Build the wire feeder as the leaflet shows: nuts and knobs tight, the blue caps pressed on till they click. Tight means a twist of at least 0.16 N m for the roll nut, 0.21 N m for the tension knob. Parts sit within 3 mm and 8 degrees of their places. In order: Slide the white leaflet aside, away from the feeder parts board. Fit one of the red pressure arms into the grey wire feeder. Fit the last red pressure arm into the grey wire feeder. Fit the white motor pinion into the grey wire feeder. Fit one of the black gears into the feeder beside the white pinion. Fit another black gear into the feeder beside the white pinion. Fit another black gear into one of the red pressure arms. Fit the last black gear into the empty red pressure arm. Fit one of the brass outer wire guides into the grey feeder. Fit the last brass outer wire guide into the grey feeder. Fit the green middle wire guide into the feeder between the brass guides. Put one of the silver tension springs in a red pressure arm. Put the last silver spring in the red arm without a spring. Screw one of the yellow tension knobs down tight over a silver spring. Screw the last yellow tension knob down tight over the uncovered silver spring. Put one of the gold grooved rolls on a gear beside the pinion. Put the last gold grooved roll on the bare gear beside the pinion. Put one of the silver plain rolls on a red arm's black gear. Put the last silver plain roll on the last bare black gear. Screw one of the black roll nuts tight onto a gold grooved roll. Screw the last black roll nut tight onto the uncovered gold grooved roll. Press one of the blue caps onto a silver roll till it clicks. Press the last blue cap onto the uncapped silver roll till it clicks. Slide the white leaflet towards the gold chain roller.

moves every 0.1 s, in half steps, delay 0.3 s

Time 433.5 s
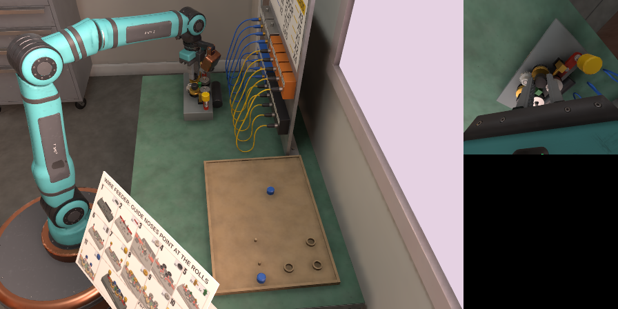C546 R468732589500600500562500578025

R499496497500626500500
R498496498500624500500
R498496498500602500500
R499496498500576500500
R499496498500542500500
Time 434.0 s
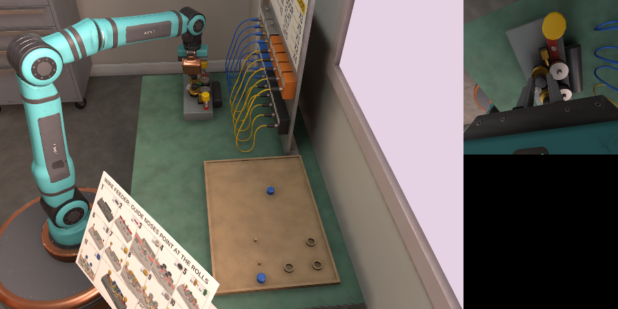C546 R468732589500600500600500493025

hold
hold
hold
R499496498500500500510
R499496498500500500508
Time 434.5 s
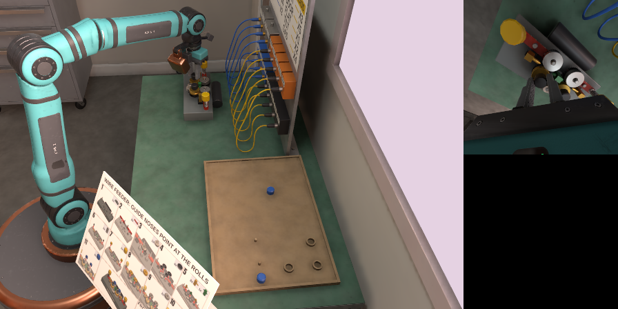C546 R468732589500600500582500443025

hold
hold
R499498498502494499500
R499498498500458500500
R498498497500416500500
R499498498500384500500
